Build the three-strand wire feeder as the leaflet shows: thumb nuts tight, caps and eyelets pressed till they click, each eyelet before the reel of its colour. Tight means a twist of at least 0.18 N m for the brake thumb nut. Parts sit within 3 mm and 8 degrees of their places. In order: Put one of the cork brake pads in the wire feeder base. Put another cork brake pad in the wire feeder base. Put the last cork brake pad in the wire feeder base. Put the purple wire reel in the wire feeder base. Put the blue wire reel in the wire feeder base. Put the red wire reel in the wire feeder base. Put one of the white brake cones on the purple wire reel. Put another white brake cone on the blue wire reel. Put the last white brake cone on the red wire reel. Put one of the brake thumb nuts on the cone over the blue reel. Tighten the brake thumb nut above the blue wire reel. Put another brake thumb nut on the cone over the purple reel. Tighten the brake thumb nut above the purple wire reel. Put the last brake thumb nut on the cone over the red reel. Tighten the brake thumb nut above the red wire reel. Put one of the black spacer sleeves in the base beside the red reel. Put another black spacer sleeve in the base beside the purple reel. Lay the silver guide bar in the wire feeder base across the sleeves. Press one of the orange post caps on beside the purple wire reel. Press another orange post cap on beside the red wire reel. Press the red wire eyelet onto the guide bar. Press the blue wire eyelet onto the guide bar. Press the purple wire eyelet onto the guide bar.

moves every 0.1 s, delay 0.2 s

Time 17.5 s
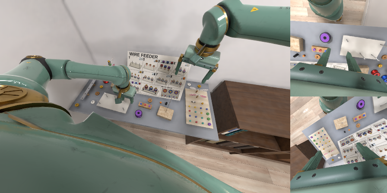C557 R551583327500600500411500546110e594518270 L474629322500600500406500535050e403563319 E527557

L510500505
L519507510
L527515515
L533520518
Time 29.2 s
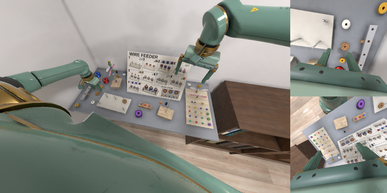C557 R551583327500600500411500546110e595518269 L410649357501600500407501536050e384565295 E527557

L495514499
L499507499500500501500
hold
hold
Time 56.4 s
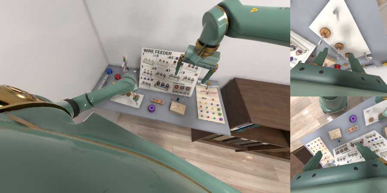C557 R551583327500600500411500546110e594518270 L472645349486593535407501462066e416599295 E527557

L534488478492502497500
L542494476491502497500
L547500474490503497500
L547506473490503497500
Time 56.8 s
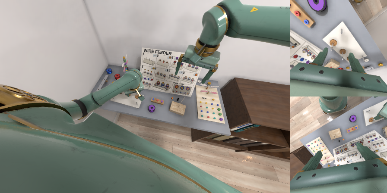C557 R551583327500600500411500546110e594518270 L485636339492597524406501466066e424602296 E527557

L544515473490503497500
L540524475491503497500
L532528479492502497500
L522527486493502497500
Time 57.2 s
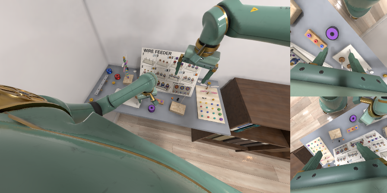C557 R551583327500600500411500546110e594518270 L504641328497599510405500470066e440606295 E527557

L512521492495502497500
L505514497497501498500
L501507499
hold
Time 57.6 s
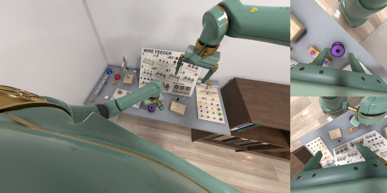C557 R551583327500600500411500546110e594518269 L513651322500600500404500472066e447608293 E527557

hold
hold
L499504502
L499509503
L500512502
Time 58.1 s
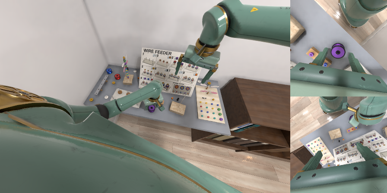C557 R551583327500600500411500546110e594518269 L513653322500600500404500472066e447608292 E527557

L501514500
L501512499
L500508500
L499504500
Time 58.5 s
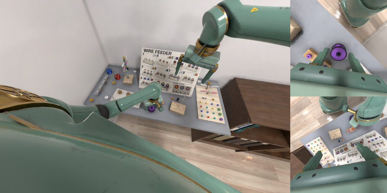C557 R551583327500600500411500546110e594518269 L513658323500600500404500472066e447608292 E527557

L499502500
hold
hold
L500500499500500500460
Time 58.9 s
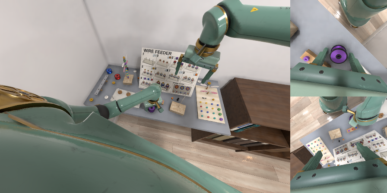C557 R551583327500600500411500546110e594518269 L513660323500600500404500472066e447608292 E527557

L500500500500500500460
L500499500500500500460
L500499500500500500490
L500498499500500500490
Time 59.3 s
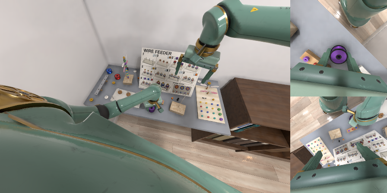C557 R551583327500600500411500546110e594518269 L513660323500600500404500472048e447608292 E527557

L500492499500500500490
L499484499
L496476502
L492471506
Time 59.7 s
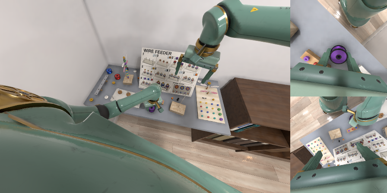C557 R551583327500600500411500546110e594518269 L513660323500600500404500472047e447608292 E527557

L487474512
L482480518
L474486525
L468488529
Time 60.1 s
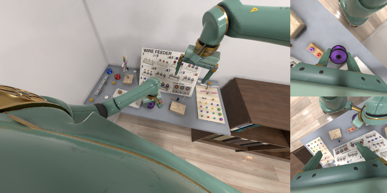C557 R551583327500600500411500546110e594518270 L510648326501600500404501472047e445607294 E527557

L465488530
L466487530
L471490526500500500500
L477493521
